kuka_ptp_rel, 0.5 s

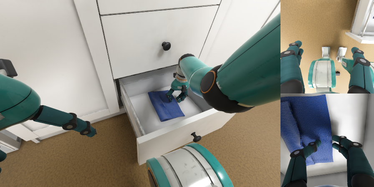R joints 61 6 49 62 -10 -74 72, 493 -375 132, 0 0 -100, -20 -98 -1, 28, tips 0 -25 146, 12 20 147, -12 20 147. L joints 70 42 -58 144 -135 115 7, 298 95 415, 0 0 -100, -1 -100 0, 126, tips 0 75 145, 12 -74 147, -12 -74 147. Torso joints 108. Camera 164 -30 626, 65 -26 -72, -37 -93 0

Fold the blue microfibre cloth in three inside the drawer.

R: PTP_REL {A1 -0.07, A2 -0.20, A3 -0.07, A4 0.76, A5 -0.04, A6 -0.57, A7 -0.02}
R: GRIP(20.4)
R: SET_thumb({thumb_x 0.0, thumb_y 2.8, thumb_z -0.8})
R: SET_index({index_x 0.0, index_y -0.8, index_z -1.1})
